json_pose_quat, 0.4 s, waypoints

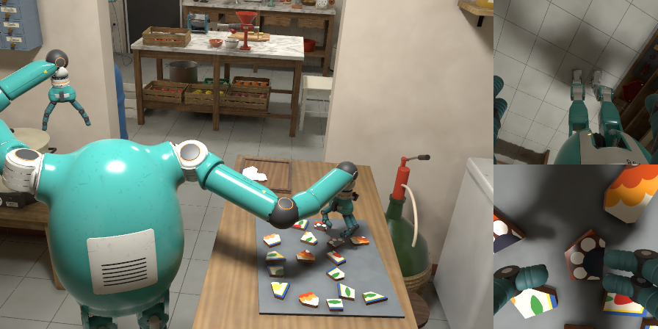R -126 -723 53, 0 0 -100, -92 -40 0, 45, tips 0 -32 130, 12 31 131, -12 30 131. L 420 128 314, 0 0 -100, 0 -100 0, 126, tips 0 75 145, 12 -74 147, -12 -74 147. Base. Camera -1276 41 993, 83 -30 -46, -32 -95 4
{"right": {"position": [-0.126, -0.723, 0.053], "rotation": [0.002, -0.836, 0.548, -0.001], "gripper": 0.045, "thumb": [0.000, -0.032, 0.130], "index": [0.012, 0.031, 0.131], "middle": [-0.012, 0.030, 0.131]}, "left": {"position": [0.420, 0.128, 0.314], "rotation": [0.000, -1.000, 0.000, 0.000], "gripper": 0.126, "thumb": [0.000, 0.075, 0.145], "index": [0.012, -0.074, 0.147], "middle": [-0.012, -0.074, 0.147]}, "base": [0.000, 0.000, 0.000]}

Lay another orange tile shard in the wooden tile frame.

{"right": {"position": [-0.135, -0.724, 0.041], "rotation": [0.001, -0.829, 0.559, -0.002], "gripper": 0.046, "index": [0.012, 0.030, 0.131]}, "left": {"position": [0.421, 0.128, 0.314]}}
